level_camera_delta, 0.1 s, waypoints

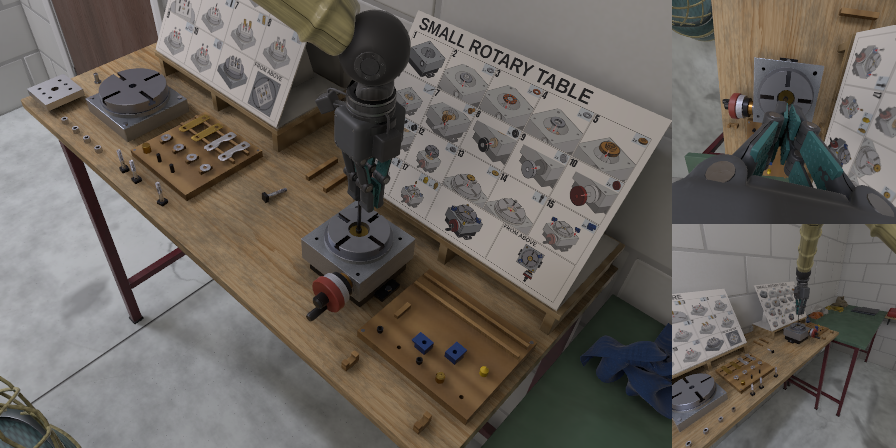R 44 604 658, -1 100 0, 82 1 57, 4. Base. Camera 1650, 0 71 70, 100 0 0

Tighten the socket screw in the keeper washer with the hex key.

R500502500500501500496 B500500500
